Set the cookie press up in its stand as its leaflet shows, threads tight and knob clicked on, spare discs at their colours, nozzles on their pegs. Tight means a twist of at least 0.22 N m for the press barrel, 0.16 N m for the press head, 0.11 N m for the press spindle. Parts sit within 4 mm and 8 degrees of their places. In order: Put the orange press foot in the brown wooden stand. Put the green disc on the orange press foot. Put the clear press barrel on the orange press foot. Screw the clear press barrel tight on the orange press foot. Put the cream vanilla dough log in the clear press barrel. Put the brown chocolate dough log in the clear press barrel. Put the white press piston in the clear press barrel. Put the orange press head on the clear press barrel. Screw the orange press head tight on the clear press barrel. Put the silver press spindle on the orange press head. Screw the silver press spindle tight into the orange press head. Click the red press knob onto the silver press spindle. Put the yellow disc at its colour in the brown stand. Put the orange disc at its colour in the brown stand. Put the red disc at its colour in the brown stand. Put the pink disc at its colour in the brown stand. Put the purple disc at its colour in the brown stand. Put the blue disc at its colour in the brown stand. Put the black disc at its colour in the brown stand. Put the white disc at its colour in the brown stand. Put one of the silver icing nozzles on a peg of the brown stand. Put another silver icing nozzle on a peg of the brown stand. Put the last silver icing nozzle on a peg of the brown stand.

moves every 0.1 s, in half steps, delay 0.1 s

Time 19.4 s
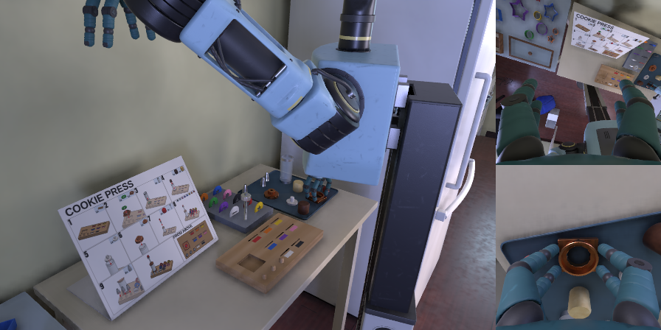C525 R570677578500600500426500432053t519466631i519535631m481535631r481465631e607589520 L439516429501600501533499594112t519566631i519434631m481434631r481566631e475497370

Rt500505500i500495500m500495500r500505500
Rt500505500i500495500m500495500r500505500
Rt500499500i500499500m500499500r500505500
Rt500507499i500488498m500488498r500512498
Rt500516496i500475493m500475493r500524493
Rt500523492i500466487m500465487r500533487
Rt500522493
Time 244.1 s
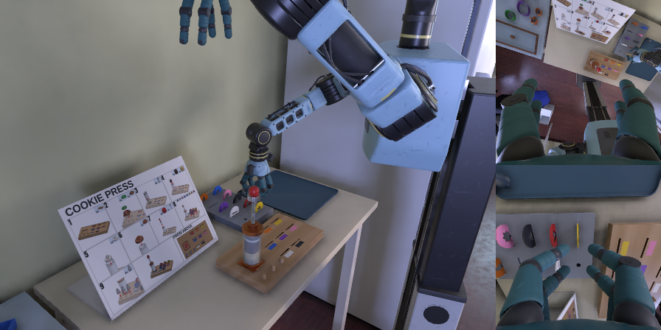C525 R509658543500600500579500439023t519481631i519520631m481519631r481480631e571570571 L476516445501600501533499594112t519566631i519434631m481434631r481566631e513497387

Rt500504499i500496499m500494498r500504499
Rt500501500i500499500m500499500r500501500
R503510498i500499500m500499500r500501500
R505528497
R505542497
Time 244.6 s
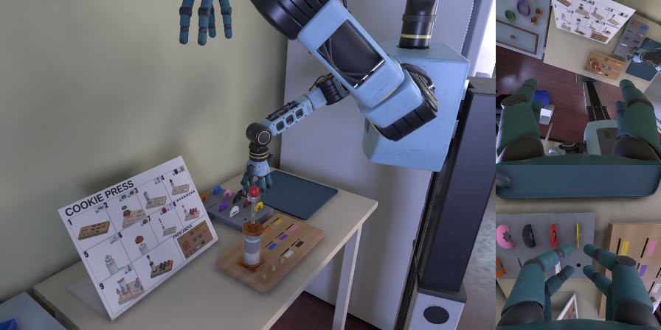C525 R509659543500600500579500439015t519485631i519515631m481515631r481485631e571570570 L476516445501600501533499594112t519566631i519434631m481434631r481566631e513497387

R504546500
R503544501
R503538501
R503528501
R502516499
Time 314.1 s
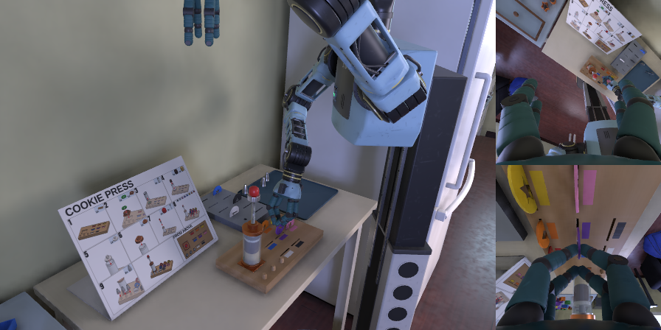C525 R526662503475592468579500439000t519495631i519507631m481505630r481495630e545586592 L474516443500600501502499600112t519566631i519434631m481434631r481566631e527497399

R501516497
R502512499
R502508499i501468477
Ri501468477
Ri501468477
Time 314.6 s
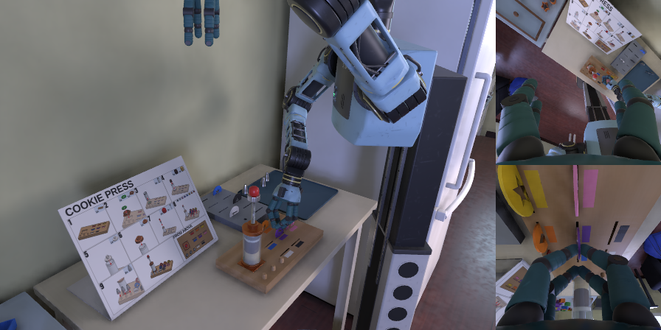C525 R526665502475592468579500439000t519495631i519507631m481505630r481495630e546587591 L474516443500600501502499600112t519566631i519434631m481434631r481566631e527497399

Ri501468477
Ri501468477
Ri501468477
Ri501468477
Ri501468477
Ri501468477
Ri501468477
Ri501467477
Ri501467477
Rt500519490i501467477
Ri501467476
Ri502468476
R500510500i502468477
R499518503i502468477
R499518503i502468477
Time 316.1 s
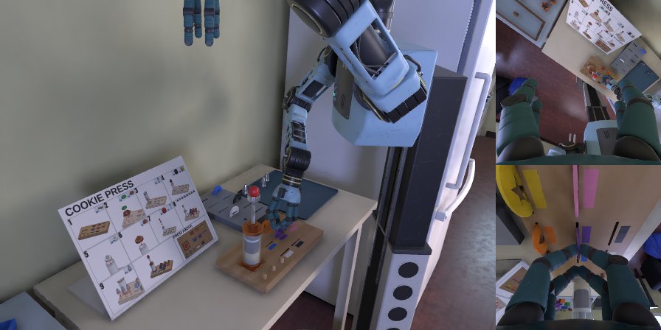C525 R525666502475592468579500439000t518495631i519507631m481505630r481495630e545587591 L474516443500600501502499600112t519566631i519434631m481434631r481566631e527497399

Ri502468477
Ri502468477
Ri502468477
Ri502468477
Ri502468477
Ri502468477
Rt500515493i501474484m500478487r500522487
Rt500505498i501491496m500492497r500508497
Rt500499500i500501500m500501500r500499500
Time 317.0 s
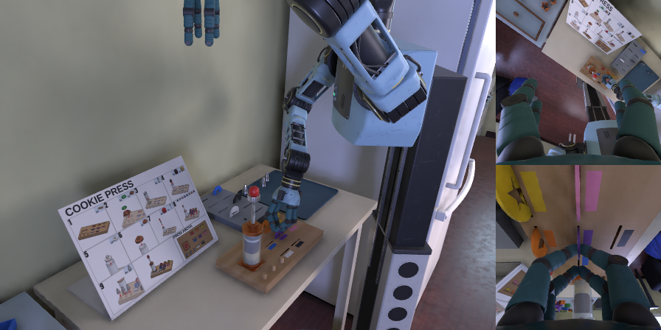C525 R525667503476592468579500439000t518494631i519507631m481505630r481495630e546588590 L474516443500600501502499600112t519566631i519434631m481434631r481566631e527497399

Rt500497500i500503500m500503500r500497500
Rt500495499i500505499m500505499r500495499
Rt500489499i500509499m500508500r500492500
Rt500491500i500508500m500508501r500492501
Ri500505500r500493501
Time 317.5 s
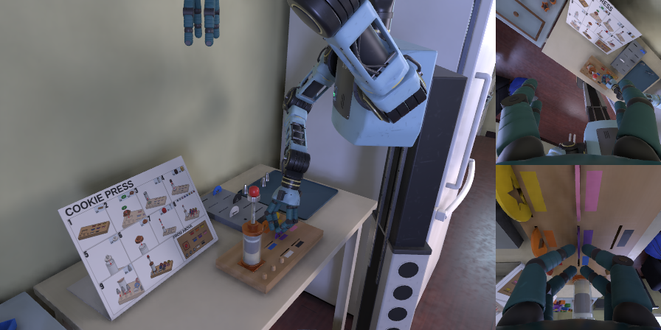C525 R525667503475592468579500439012t518486630i519514631m481512630r481489630e546588590 L474516443500600501502499600112t519566631i519434631m481434631r481566631e527497399

R503498501t500499501m500504501
R501480502
R500458504
R495432510m500501500
R489418524
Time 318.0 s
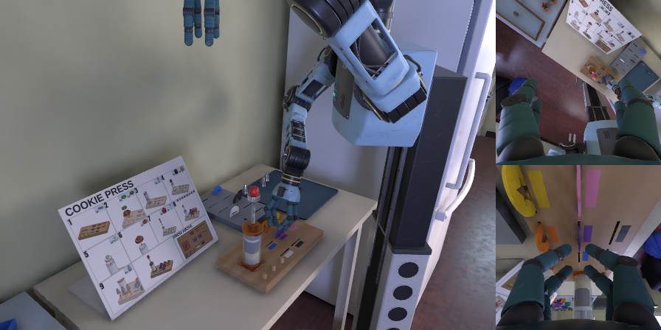C525 R525663503475592468579500439018t518483631i519517631m481516631r481483631e545587592 L474516443500600501502499600112t519566631i519434631m481434631r481566631e527497399

R469420548
R449434572
R431456590
R423472596
R420486598505500497500
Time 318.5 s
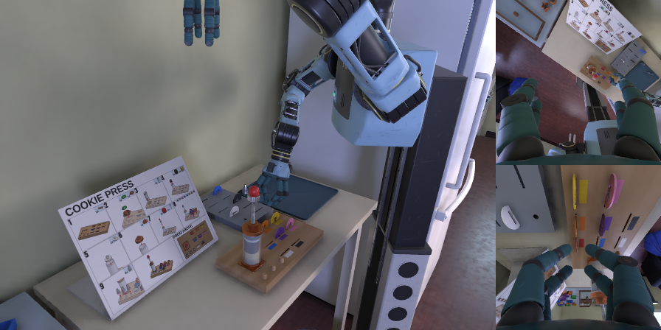C525 R515649516476592468580500439018t518483631i519518631m481517631r481483631e546574602 L474516443500600501502499600112t519566631i519434631m481434631r481566631e527497399

R419492596512500493500
R419496593516500488500
R419498593519500486500
R419502593521502484500
R421506592523502483500
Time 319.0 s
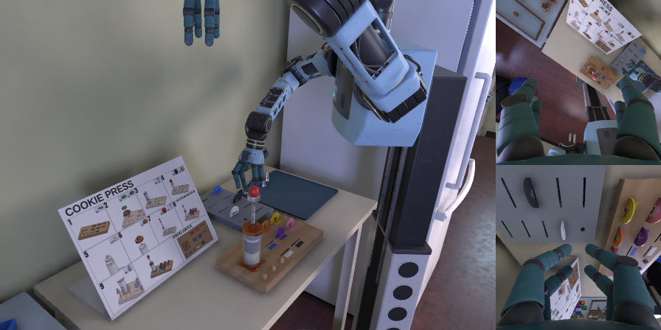C525 R497648538483596477580500440018t518483631i519518631m481517631r481483631e545563608 L474516443500600501502499600112t519566631i519434631m481434631r481566631e527497399

R422510594523500483500
R422512594523500483500
R421516592522500486500e451500471
R423520588520500487500
R432522580517500489500
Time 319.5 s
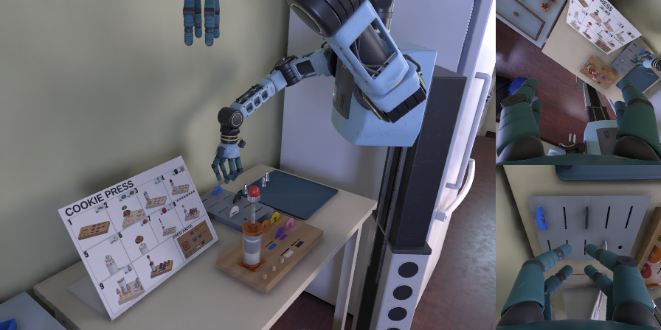C525 R479651559495600493580500439018t518483631i519518631m481517631r481483631e538562605 L474516443500600501502499600112t519566631i519434631m481434631r481566631e527497399

R445526567515500493500
R461528551510500496500
R476530536
R489522521
R497514511
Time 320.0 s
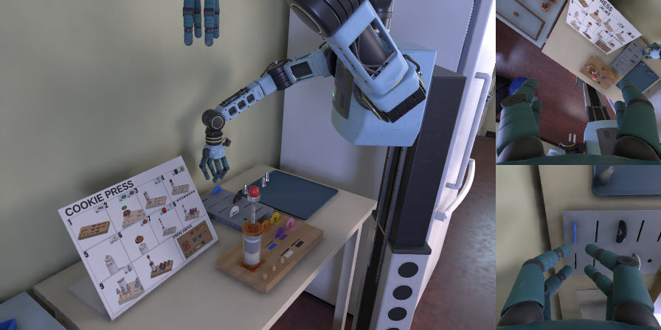C525 R469657572500600500580500439018t518483631i519518631m481517631r481483631e531564598 L474516443500600501502499600112t519566631i519434631m481434631r481566631e527497398

hold
hold
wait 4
R503498498
hold
hold
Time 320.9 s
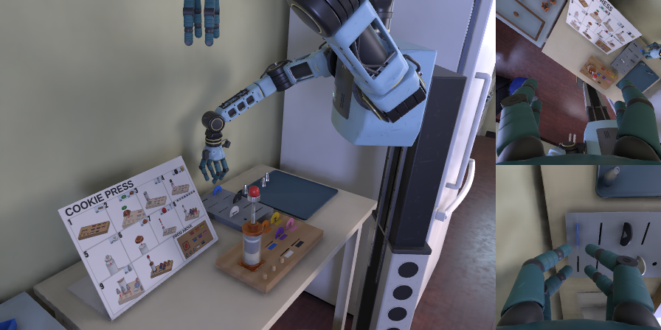C525 R469658573500600500580500439018t518483631i519518631m481517631r481483631e530565598 L474516443500600501502499600112t519566631i519434631m481434631r481566631e527497398

R502498499
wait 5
R503516498t500503499i500498500m500496499r500503499
R504536500t500506498i500493498m500491497r500508497
R504546500t500502499i500498499m500497499r500502499
R504546502t500504499i500494498m500494498r500506498
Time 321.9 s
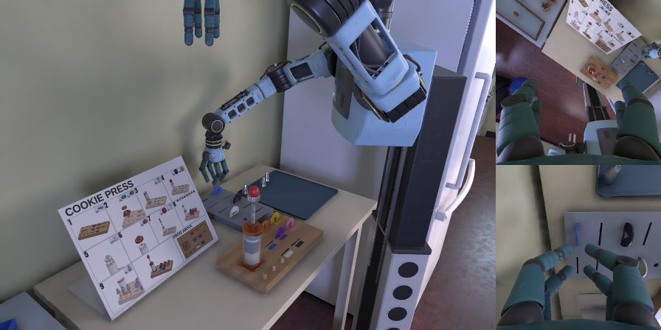C525 R469661572500600500580500439014t518486631i519516630m481514631r481485630e530566596 L474516443500600501502499600112t519566631i519434631m481434631r481566631e527497398

R503540501t500498501i500501501m500503501r500497501
R504534500t500498501r500497502
R504524500
R503512501r500498501
hold
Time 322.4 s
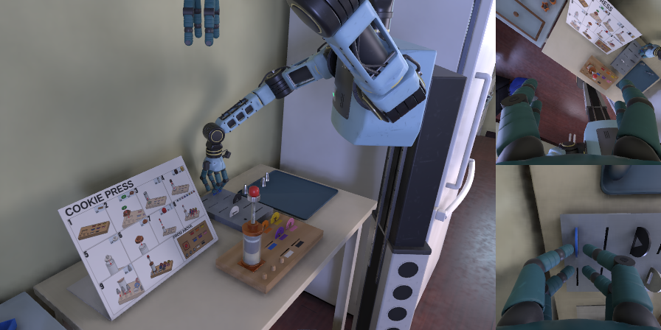C525 R469670573500600500580500439012t518486631i519514630m481514630r481485631e529571593 L474516443500600501502499600112t519566631i519434631m481434631r481566631e527497398

hold
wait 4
R500500500
R499502503
hold
hold
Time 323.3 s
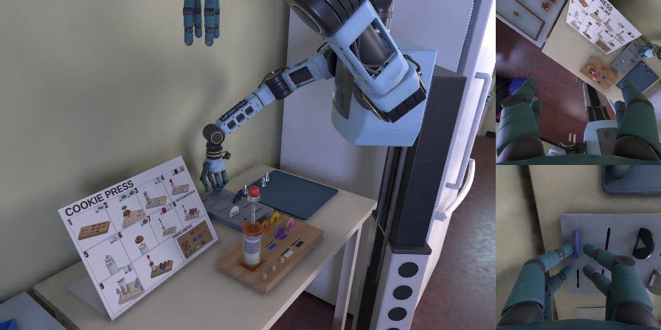C525 R469670573500600500580500439013t518485631i519514631m481514630r481485631e529571592 L474516443500600501502499600112t519566631i519434631m481434631r481566631e527497398

R502500499
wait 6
Rt500505500i500496500m500496500r500505500
hold
Rt500505500
Rt500505500i500496500m500496500r500505500
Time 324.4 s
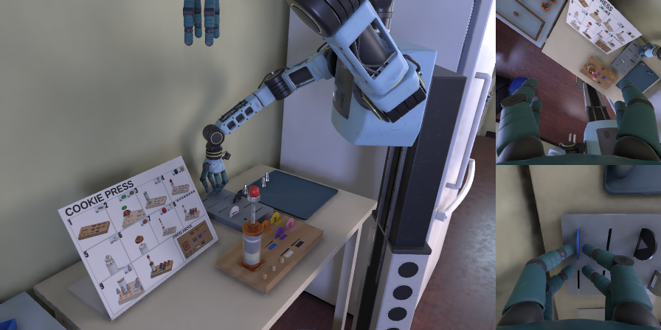C525 R469671573500600500580500439008t518489631i519512631m481512631r481488631e528572592 L474516443500600501502499600112t519566631i519434631m481434631r481566631e527497398

Rt500505500i500496500m500496500r500505500
Rt500505500i500496500
Rt500500499i500501500m500496501r500505500
Rt500499500m500496501
Rt500506498i500492497m500494498r500507497
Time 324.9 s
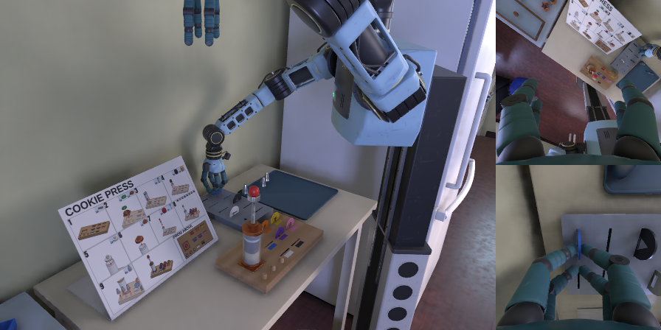C525 R469671573500600500580501439000t518493632i519510631m481508631r481493631e528572592 L474516443500600501502499600112t519566631i519434631m481434631r481566631e527497398

Rt500515493i500479490m500482489r500518489
Rt500521488i500470481m500472480r500528480
Rt500521487i500469479m500471479r500529479
hold
Ri500469480
R502486499
R501466497
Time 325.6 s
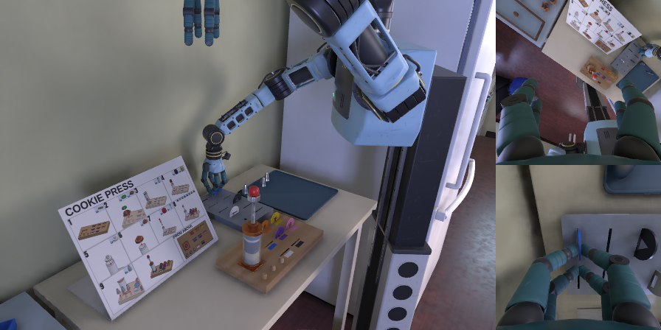C525 R469671573500600500580501439000t518495630i519508630m481505630r481496630e528572592 L474516443500600501502499600112t519566631i519434631m481434631r481566631e527497398

R503440493
R506420491
R516414473498500501500
R532422445495500503500e516462533
R548438418492500505500
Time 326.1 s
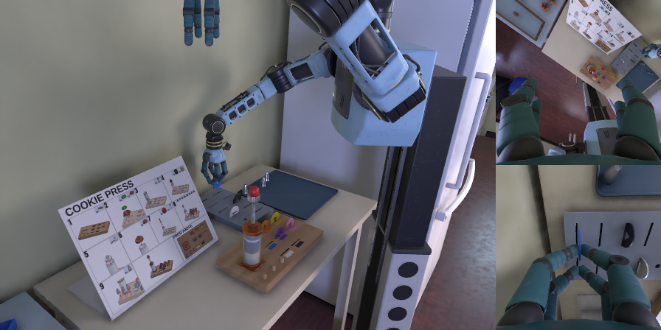C525 R469659571499600500580501439000t518495630i519508630m481505630r481496630e531566598 L474516443500600501502499600112t519566631i519434631m481434631r481566631e527497398

R559454402490500506500
R565468393486500508500
R567476389485500510500
R568484386484500508500
R568492386484500508500
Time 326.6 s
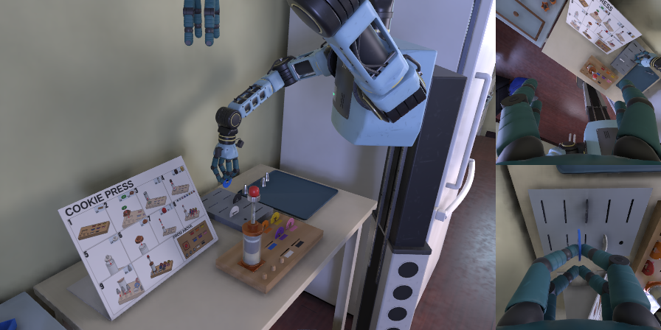C525 R481649551492599493579502439000t518496630i519508630m481505630r481496630e535562603 L474516443500600501502499600112t519566631i519434631m481434631r481566631e527497398

R566496383483500511500
R568498382483500511500
R568498382483498511500
R570500385483498511500
R573506386484500512500
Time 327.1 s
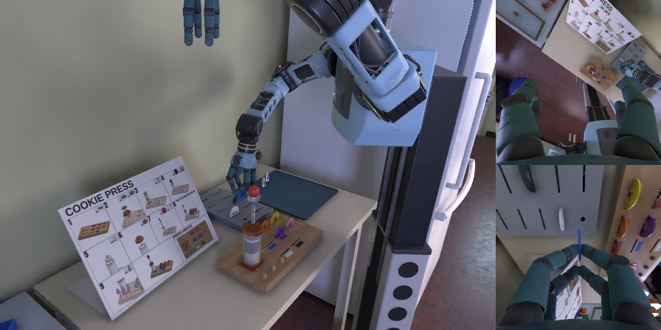C525 R495648525485597482579501439000t518496630i519508631m481505630r481496630e535568600 L474516443500600501502499600112t519566631i519434631m481434631r481566631e527497399

R573512386485500510500e486552452
R571518387486500508500
R565522393486500508500
R558532407490500506500
R549544427493500507500
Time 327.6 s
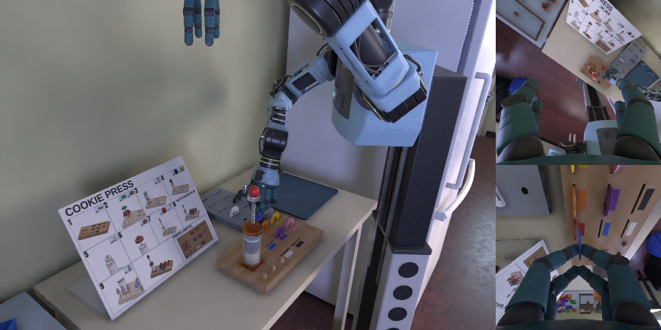C525 R510651500478593472579500439000t518496630i519508631m481505630r481496630e533580589 L474516443500600501503499600112t519566631i519434631m481434631r481566631e527497399

R535548450
R519546474
R508534490
R503520501t500519489i500468478
R502508503
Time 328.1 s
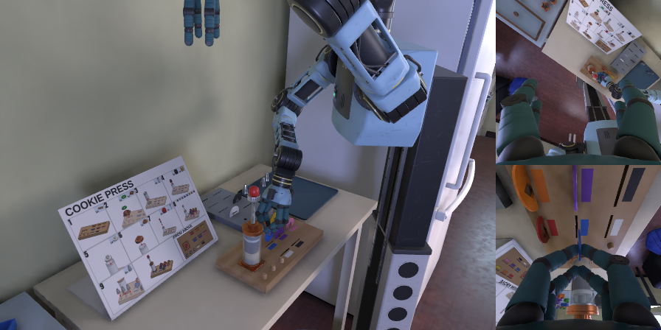C525 R516660489475592469579501439000t518496630i519508631m481505630r481496630e535589580 L474516443500600501502499600112t519566631i519434631m481434631r481566631e527497399

hold
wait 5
R501500502
hold
hold
hold
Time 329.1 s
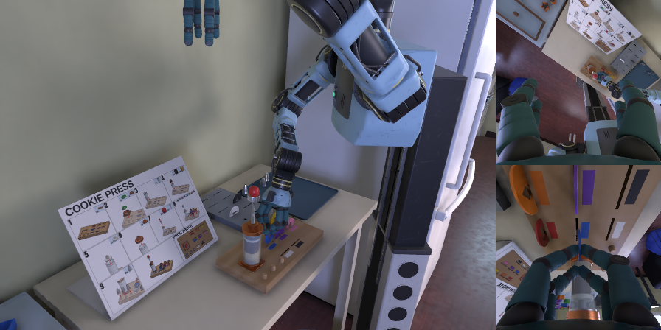C525 R516661490475592469579501439000t518496630i519508631m481505630r481496630e535589580 L474516443500600501502499600112t519566631i519434631m481434631r481566631e527497399

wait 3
R502504503
R500508504
R500510504
R499508503
R499512503
R499514503
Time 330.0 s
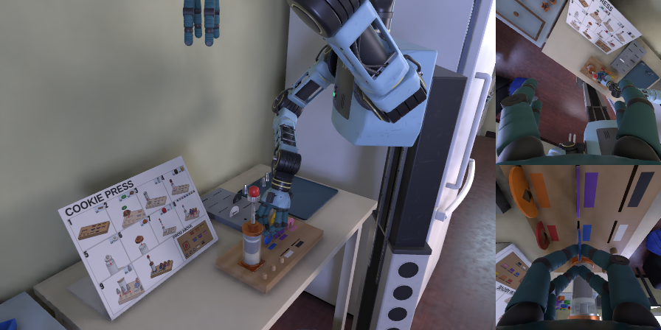C525 R516663490475592469579501439000t518496630i519508631m481505630r481496630e535589580 L474516443500600501502499600112t519566631i519434631m481434631r481566631e527497399

R501512502
R501508502
hold
hold
hold
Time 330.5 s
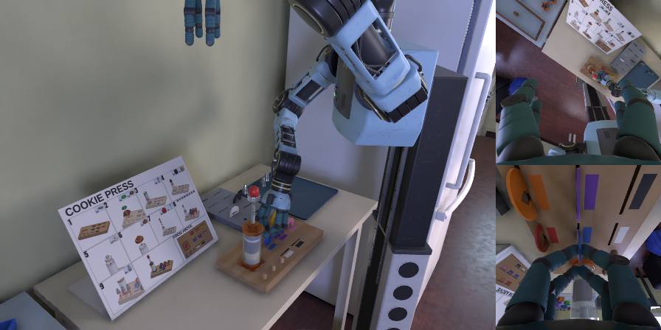C525 R516664491475592469579501439000t518496630i519508630m481505630r481496630e536589580 L475516443500600501502499600112t519566631i519434631m481434631r481566631e527497399

hold
hold
R501498502
R501490502
R500486500
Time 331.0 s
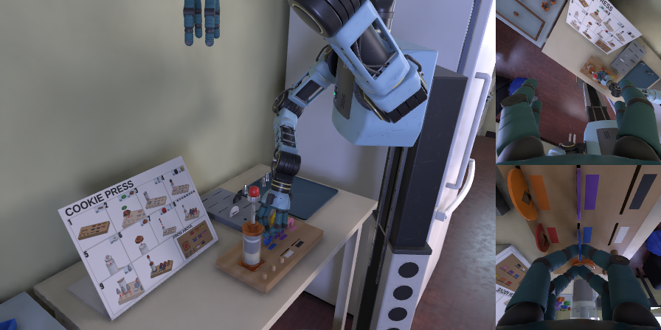C525 R516664491476592469579501439000t518496630i519508631m481505630r481496630e535589580 L474516443500600501502499600112t519566631i519434631m481434631r481566631e527497399

R502486499
hold
R503496501
hold
R501498502t500518490
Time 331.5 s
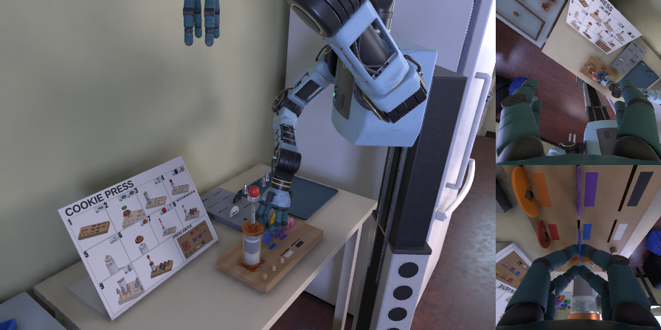C525 R516662490475592469579501439000t518496630i519508631m481505630r481496630e535589580 L474516443500600501502499600112t519566631i519434631m481434631r481566631e527497399

hold
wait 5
R503502498
R505504497
R505506497
R503506498
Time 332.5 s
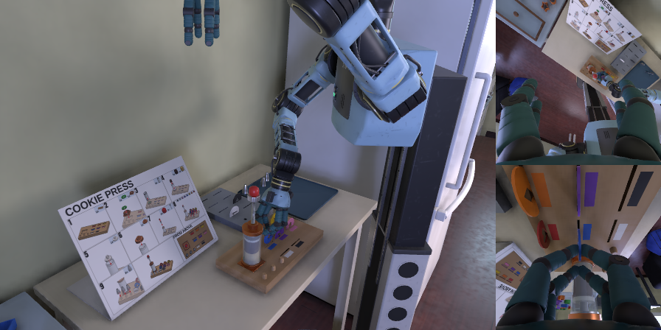C525 R516662490475592469579501439000t518496630i519508630m481505630r481496630e535589580 L474516443500600501502499600112t519566631i519434631m481434631r481566631e527497399

R502512499
R500516500
R501514502
hold
R499510503
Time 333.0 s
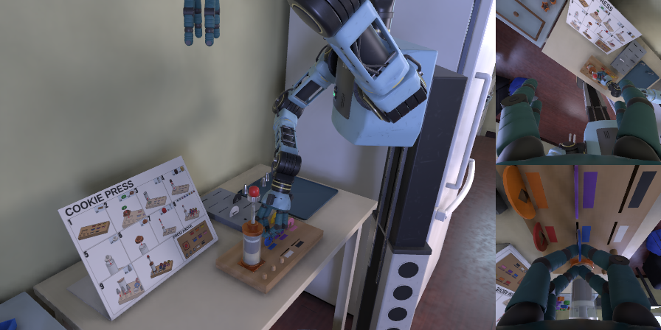C525 R516664490475592468579500439000t518496630i519508630m481505630r481496630e536589580 L474516443500600501503499600112t519566631i519434631m481434631r481566631e527497399

R498510501
hold
hold
hold
hold
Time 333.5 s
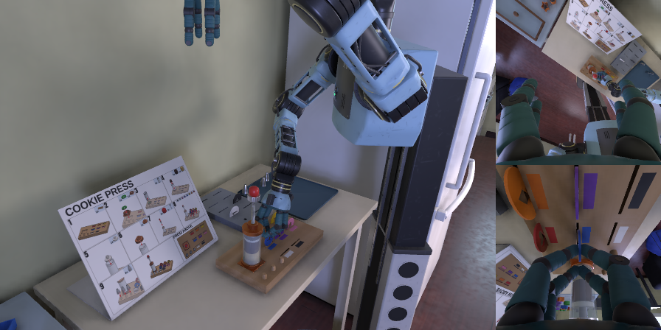C525 R516664490476592469579500439000t518496630i519508630m481505630r481496630e535589580 L474516443500600501502499600112t519566631i519434631m481434631r481566631e526497399

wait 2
R500500500
R501492502
R499488503498500501500
R499488503i499468477
hold
R503496501
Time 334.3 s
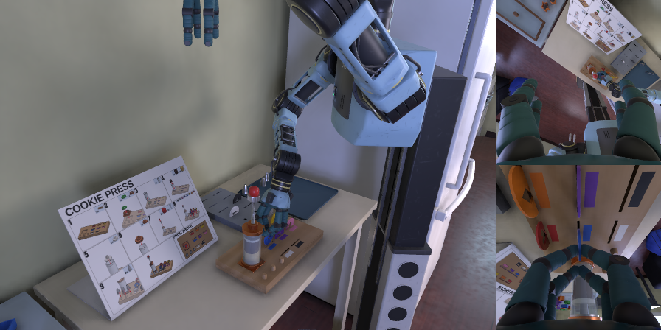C525 R516663490475592468579500439000t518496630i519508630m481505630r481496630e535589580 L474516443500600501502499600112t519566631i519434631m481434631r481566631e527497399

hold
hold
hold
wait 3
R503502501
R501506502
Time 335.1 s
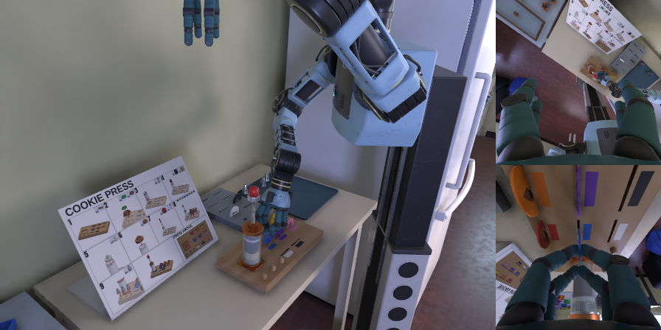C525 R516662490475591468579500439000t518496630i519508630m481505630r481496630e535589580 L474516443500600501502499600112t519566631i519434631m481434631r481566631e527497399

R501512502
R501516502
R503514501
hold
hold
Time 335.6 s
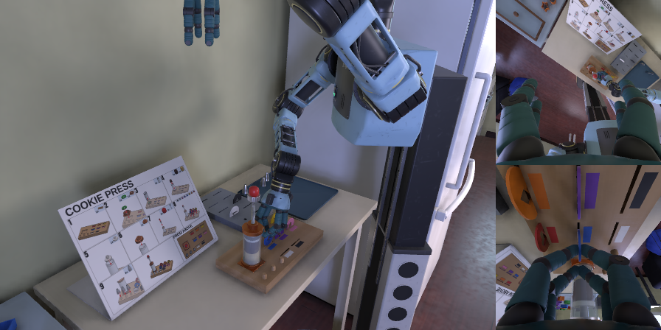C525 R516664490475591468579500439000t518496630i519508630m481505630r481496630e536589580 L474516443500600501502499600112t519566631i519434631m481434631r481566631e527497399

hold
hold
hold
hold
hold
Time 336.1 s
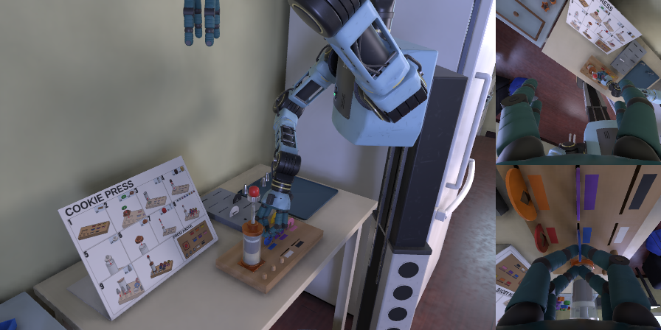C525 R516664490475592468580500439000t518496630i519508630m481505630r481496630e536589580 L474516443500600501502499600112t519566631i519434631m481434631r481566631e526497399

R500500500
R497492499
R497488499
R500486500
hold
hold
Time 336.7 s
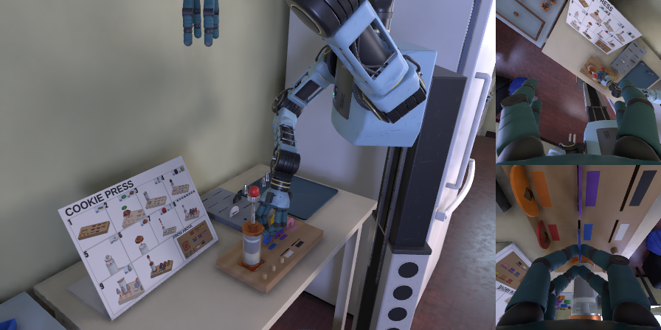C525 R516662490475592468579500439000t518495630i519508630m481505630r481496630e535589580 L474516443500600501502499600112t519566631i519434631m481434631r481566631e527497399

hold
hold
hold
hold
Rt501518491i499467477
R503498501
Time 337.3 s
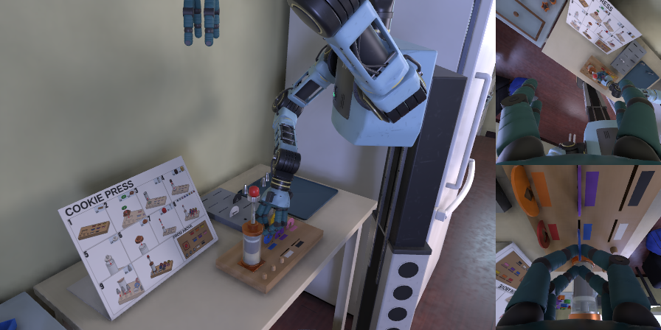C525 R516662490475592468579500439000t518495630i519508630m481505630r481496630e535589581 L474516443500600501502499600112t519566631i519434631m481434631r481566631e527497399

hold
hold
hold
R503504501
R503508501
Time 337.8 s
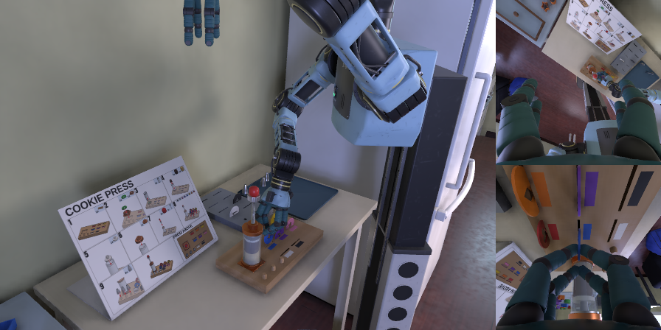C525 R516662490475591468579500439000t519495631i519508630m481505630r481496630e535589581 L474516443500600501502499600112t519566631i519434631m481434631r481566631e527497399

R504514500
R504516500
R503514501
hold
hold
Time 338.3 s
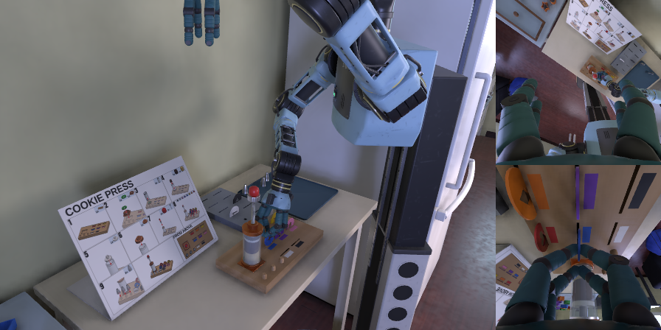C525 R516664490475591468579500439000t519495631i519507630m481505630r481496630e536589580 L474516443500600501503499600112t519566631i519434631m481434631r481566631e527497399

hold
hold
hold
hold
Rt500519489
hold
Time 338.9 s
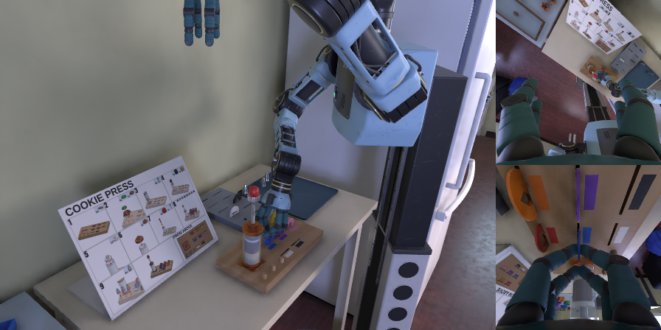C525 R516664491476592468580500439000t519495631i519507630m481505630r481496630e536589580 L474516443500600501502499600112t519566631i519434631m481434631r481566631e526497399

hold
R498500501
R498492501
R498488501
R498488501
